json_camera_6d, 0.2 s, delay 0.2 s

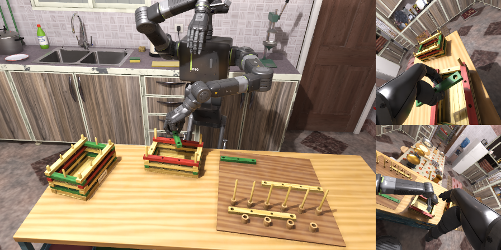R 57 -335 1091, -2 84 54, -26 52 -81, 96, tips 15 -12 123, 21 106 124, 4 106 125, -13 107 122, -28 104 102. L -59 29 1128, -4 84 54, 97 -10 22, 18, tips 15 -30 124, 24 -63 125, 7 -63 125, -10 -42 56, -22 -42 51. Base. Camera 806, 2 -84 -54
{"right": {"position": [0.057, -0.335, 1.091], "rotation": [0.966, 0.152, -0.208, -0.258, 0.519, -0.815], "gripper": 0.096, "thumb": [0.015, -0.012, 0.123], "index": [0.021, 0.106, 0.124], "middle": [0.004, 0.106, 0.125], "ring": [-0.013, 0.107, 0.122], "little": [-0.028, 0.104, 0.102]}, "left": {"position": [-0.059, 0.029, 1.128], "rotation": [-0.235, -0.534, 0.812, 0.971, -0.096, 0.218], "gripper": 0.018, "thumb": [0.015, -0.030, 0.124], "index": [0.024, -0.063, 0.125], "middle": [0.007, -0.063, 0.125], "ring": [-0.010, -0.042, 0.056], "little": [-0.022, -0.042, 0.051]}, "base": [0.000, 0.000, 0.000]}

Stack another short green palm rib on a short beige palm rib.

{"right": {"position": [0.056, -0.335, 1.091], "rotation": [0.966, 0.151, -0.209, -0.258, 0.519, -0.815], "gripper": 0.096, "thumb": [0.015, -0.012, 0.123], "index": [0.021, 0.106, 0.124], "middle": [0.004, 0.106, 0.125], "ring": [-0.013, 0.107, 0.122], "little": [-0.028, 0.104, 0.102]}, "left": {"position": [-0.152, 0.022, 1.144], "rotation": [0.156, -0.531, 0.833, 0.987, 0.127, -0.104], "gripper": 0.003, "thumb": [0.016, -0.039, 0.121], "index": [0.023, -0.058, 0.124], "middle": [0.006, -0.059, 0.123], "ring": [-0.011, -0.042, 0.056], "little": [-0.022, -0.042, 0.051]}, "base": [0.000, 0.000, 0.000]}
